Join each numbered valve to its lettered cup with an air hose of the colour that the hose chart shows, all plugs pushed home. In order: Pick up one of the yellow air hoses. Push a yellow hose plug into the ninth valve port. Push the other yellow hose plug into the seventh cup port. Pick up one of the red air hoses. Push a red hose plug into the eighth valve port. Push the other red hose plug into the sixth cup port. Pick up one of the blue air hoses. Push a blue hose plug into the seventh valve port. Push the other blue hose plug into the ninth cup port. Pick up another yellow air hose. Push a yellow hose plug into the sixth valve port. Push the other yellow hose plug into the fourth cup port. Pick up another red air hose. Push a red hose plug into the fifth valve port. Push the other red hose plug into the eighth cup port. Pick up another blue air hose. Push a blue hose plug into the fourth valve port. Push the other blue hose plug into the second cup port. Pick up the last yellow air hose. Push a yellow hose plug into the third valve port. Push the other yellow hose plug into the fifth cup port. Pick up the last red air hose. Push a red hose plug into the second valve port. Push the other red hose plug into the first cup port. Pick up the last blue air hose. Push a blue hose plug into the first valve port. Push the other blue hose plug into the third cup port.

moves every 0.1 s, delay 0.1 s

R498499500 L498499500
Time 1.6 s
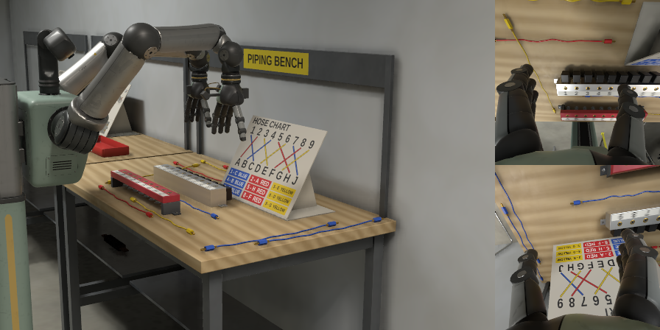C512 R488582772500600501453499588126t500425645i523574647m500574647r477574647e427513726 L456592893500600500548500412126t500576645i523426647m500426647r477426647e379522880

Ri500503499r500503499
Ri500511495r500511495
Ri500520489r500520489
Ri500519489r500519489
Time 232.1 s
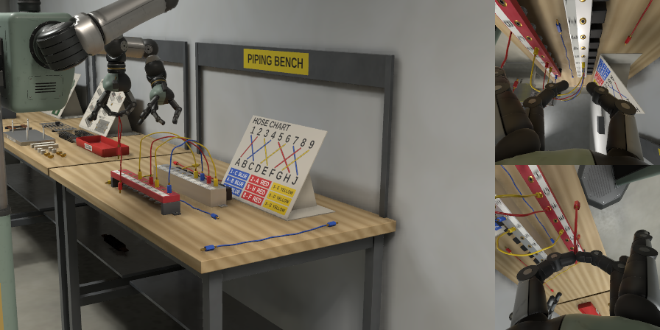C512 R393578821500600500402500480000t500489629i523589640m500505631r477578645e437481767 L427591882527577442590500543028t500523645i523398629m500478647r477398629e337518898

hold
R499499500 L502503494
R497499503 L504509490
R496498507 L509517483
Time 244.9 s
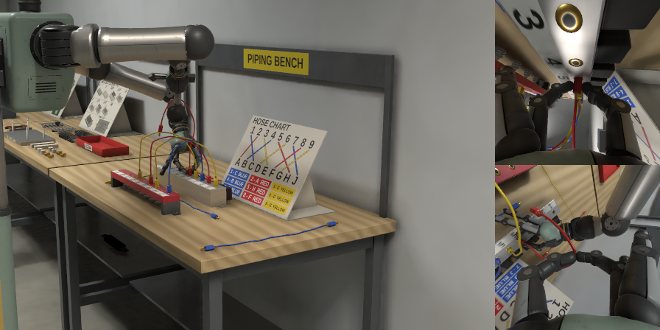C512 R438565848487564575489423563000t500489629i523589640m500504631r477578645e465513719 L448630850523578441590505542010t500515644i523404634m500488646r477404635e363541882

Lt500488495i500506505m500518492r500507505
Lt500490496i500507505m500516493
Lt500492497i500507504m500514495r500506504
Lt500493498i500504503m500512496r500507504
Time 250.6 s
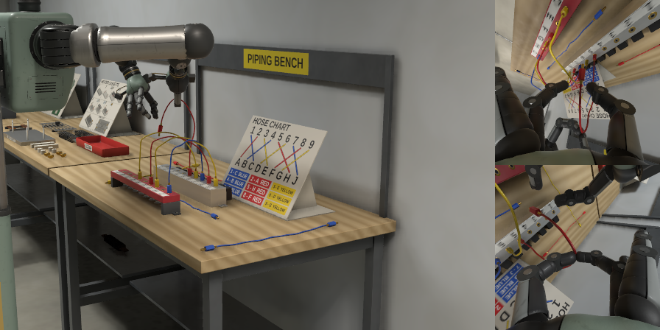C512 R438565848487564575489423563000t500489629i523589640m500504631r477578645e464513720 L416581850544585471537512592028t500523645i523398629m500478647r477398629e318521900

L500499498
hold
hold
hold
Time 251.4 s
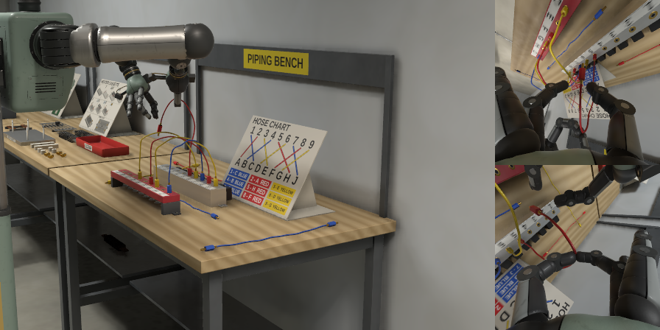C512 R438565848487564575489423563000t500489629i523589640m500504631r477578645e464513720 L416581849544585471537512592028t500523645i523398629m500478647r477398629e318521900

hold
L502503497502497500500
L504507496503493500500
L507510496504491499500
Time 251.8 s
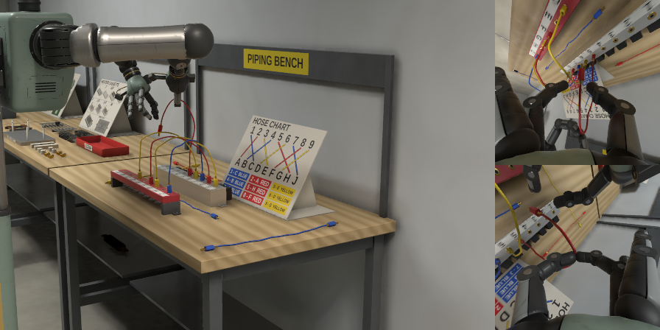C512 R438565848487564575489423563000t500489629i523589640m500504631r477578645e464513720 L417582849545586474535510593028t500523645i523398629m500478647r477398629e319522900

L509512496505490499500
L510511495504493500500
L509509495t500497500m500502500
L507507496t500494500m500505500
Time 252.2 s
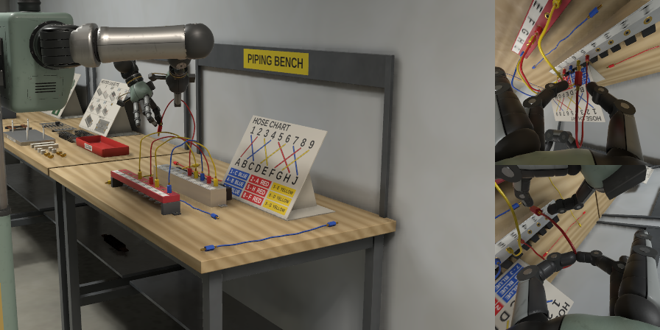C512 R438565848487564575489423563000t500489629i523589640m500504631r477578645e464513720 L421587848547587484524505597028t500523645i523398629m500478647r477398629e326524900

L505505497m500505500
Lt500494500m500505500
R499499499 L500500499t500495500m500505500
Lt500497499m500505499
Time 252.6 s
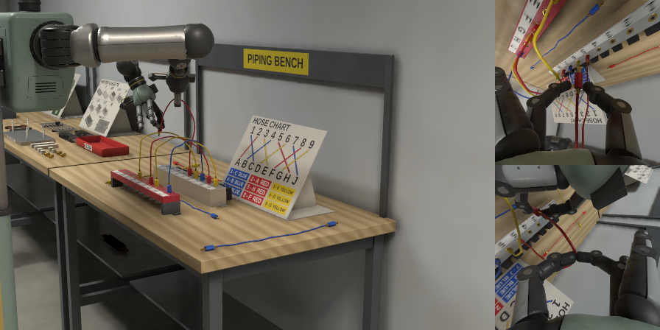C512 R438565848487564575489423563000t500489629i523589640m500504631r477578645e465513720 L423589847547587484524505597016t500517645i523398629m500484647r477398629e328525899

Lt500488495i500502502m500517493r500504503
Lt500497500i500500499m500503500r500499500
Lt500493498i500501500m500509497r500500501
Lt500484493i500503502m500524488r500504503
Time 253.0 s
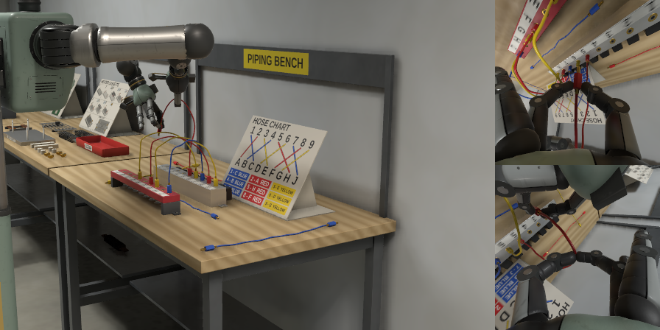C512 R438565848487564575489423563000t500489629i523589640m500504631r477578645e464513720 L423589848547587484524505597010t500514645i523399631m500487647r477399630e328525899

Lt500475486i500504503m500537476r500506505
Li500505504r500508507
Lt500475486i500504503m500537476r500505503
Li500502502r500503502
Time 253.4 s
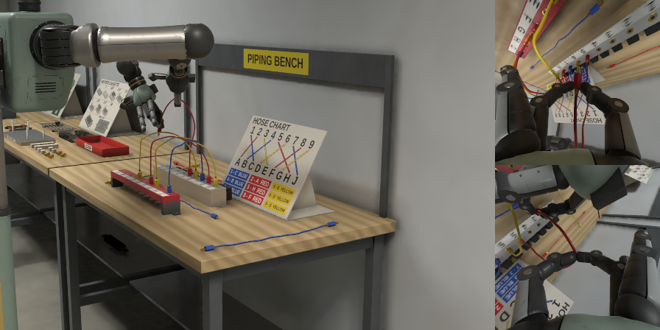C512 R438565848487564575489423563000t500489629i523589640m500504631r477578645e464513720 L423589848547587484524505597007t500512644i523408638m500488646r477407637e328525899

Lt500476487i500502501r500504503
Lr500506504
Li500502501r500504503
Rt500501498i500504497m500498497r500506497 Li500504502r500501500
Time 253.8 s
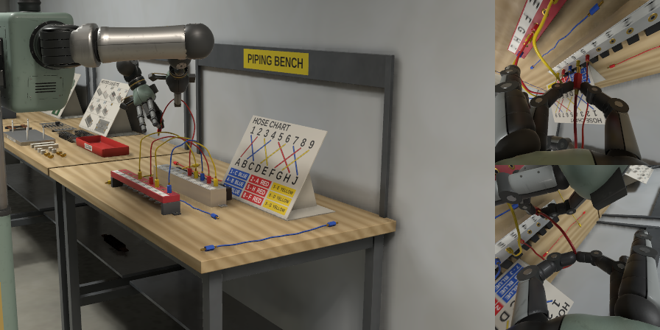C512 R438565848487564575489423563000t500489629i523589640m500504631r477578645e464513720 L423589848547587484524505597006t500512644i523411640m500488646r477413641e328525899

Rt500494499i500506496m500508499r500516491 Li500505503
Rt500490500i500512491m500515499r500517490
Rt500490501i500511491m500515501r500513491 Li500504502r500504502
Ri500506495r500511492 Lr500506503
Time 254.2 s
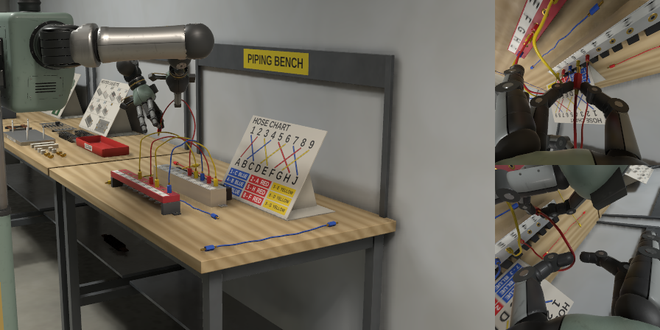C512 R438565848487564575489423563013t500483629i523597634m500514630r477593637e464513720 L423589848547587484524505597006t500512644i523416642m500488646r477413641e328525899

Rt500497500i500504496r500508494
Ri500502498m500501500r500505496 Li500503501r500504502
Rt500499500 Lr500504502
hold
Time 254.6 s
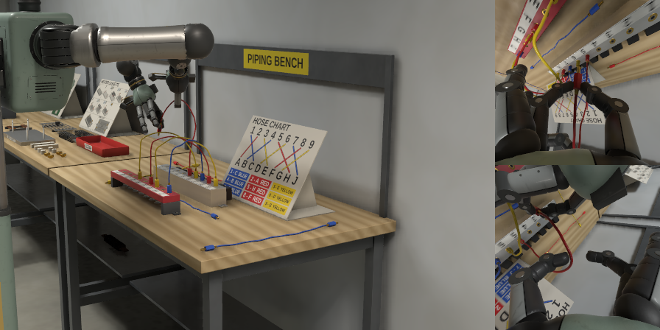C512 R438565848487564575489423563024t500479629i523602629m500520631r477602630e464513720 L423589848547587484524505597006t500512644i523420644m500488646r477419644e328525899

Rr500502498 Li500502501r500503501
hold
R499498498
R500496495
R501493491 L499498498
R502491483500499498500 L498494495500499499500
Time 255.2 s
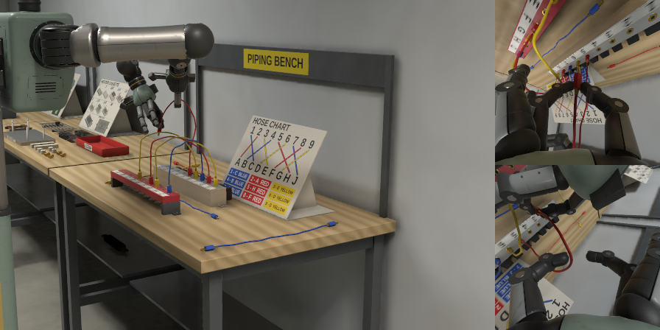C512 R438564847487564575489423563024t500478629i523602629m500520631r477601631e465512719 L423589848547587484524505597006t500512644i523422645m500488646r477423645e328525899

R502490477499497496500 L496487492
R503494472498495494500 L493477486501497499500
R503500469496493492500 L491469480501495498500
R504507468495490489500 L491467474500494498500e516481499
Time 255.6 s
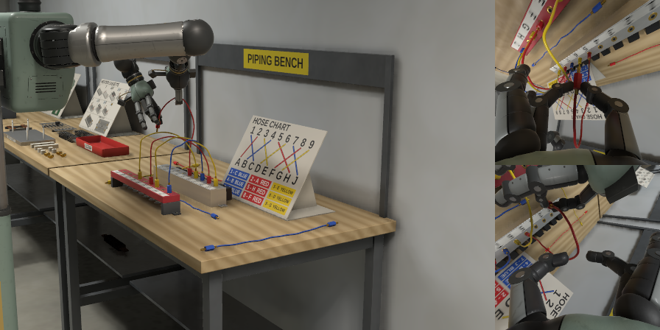C512 R440561838487566574482425564024t500478629i523602629m500520631r477601631e465510711 L422584845549586486521504598006t500512644i523422645m500488646r477423645e329523899

R504512468495488487500e498492483 L491470469500493498500e522470495
R507515468494487488500e498492484 L493485464501492497500e532466491
R511515467494487488500e497494483 L496500460501492496500e543467485
R515517467494487488500e497497483 L499516455500491497500e557472476
